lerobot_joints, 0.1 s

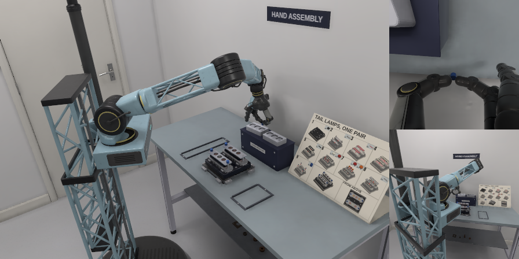R joints 9 71 64 89 -76 59 -46, 759 377 91, 15 8 -99, -50 87 -1, 6, tips 0 -17 159, 30 102 173, 0 12 161, -30 103 173. Torso joints 603. Base. Camera 405 -1268 936, -1 89 -46, 99 -4 -10
{"j1.pos": 8.7, "j2.pos": 70.7, "j3.pos": 63.5, "j4.pos": 88.6, "j5.pos": -75.8, "j6.pos": 58.7, "j7.pos": -45.6, "grip.pos": 4, "thumb_x.pos": 0.0, "thumb_y.pos": -17.2, "thumb_z.pos": 158.7, "index_x.pos": 30.3, "index_y.pos": 102.2, "index_z.pos": 173.0, "middle_x.pos": 0.0, "middle_y.pos": 12.1, "middle_z.pos": 160.8, "ring_x.pos": -30.3, "ring_y.pos": 103.1, "ring_z.pos": 172.5, "t1.pos": 603.2, "forward.pos": 0.0, "left.pos": 0.0, "turn_left.pos": 0.0}

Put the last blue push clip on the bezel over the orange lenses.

{"j1.pos": 12.8, "j2.pos": 66.9, "j3.pos": 65.6, "j4.pos": 93.7, "j5.pos": -74.0, "j6.pos": 60.0, "j7.pos": -41.5, "grip.pos": 0, "thumb_x.pos": 0.0, "thumb_y.pos": -13.0, "thumb_z.pos": 156.4, "index_x.pos": 30.3, "index_y.pos": 98.5, "index_z.pos": 174.3, "middle_x.pos": 0.0, "middle_y.pos": 4.4, "middle_z.pos": 156.8, "ring_x.pos": -30.3, "ring_y.pos": 98.9, "ring_z.pos": 174.5, "t1.pos": 602.3, "forward.pos": 0.1, "left.pos": 0.0, "turn_left.pos": 0.0}
